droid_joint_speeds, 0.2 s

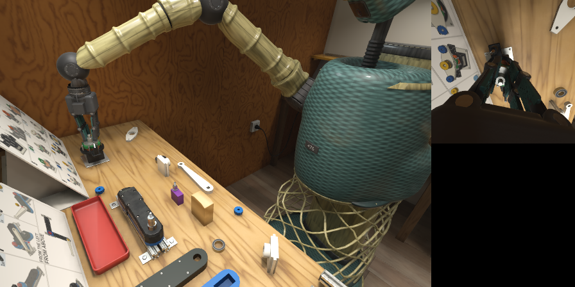R joints 132 11 3 69 -11 -63 102, 920 -335 97, 0 -1 -100, -97 23 0, 19. Torso joints 455. Base. Camera 814 501 485, -37 -79 -49, -92 40 4

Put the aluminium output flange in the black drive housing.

[0.01, 0.00, 0.00, 0.00, 0.00, -0.01, 0.00, 0.70, 0.000, 0.000, 0.000, 0.00]
